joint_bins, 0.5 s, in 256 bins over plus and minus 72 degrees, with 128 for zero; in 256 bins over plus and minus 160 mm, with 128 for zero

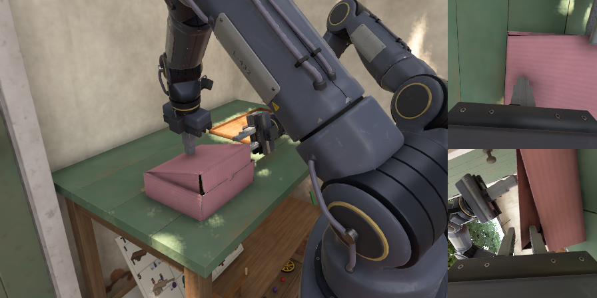R joints 30 54 8 104 60 72 -53, 440 -99 98, 8 100 -4, -23 -2 -97, 26. L joints -19 49 6 85 -22 43 -55, 534 -18 91, 13 -21 -97, -99 1 -14, 0. Torso joints 530. Base. Camera 37 538 427, 53 -74 -41, -82 -58 0

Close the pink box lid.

128 128 128 127 128 129 129 60 128 128 128 128 128 128 128 1 128 128 128 128
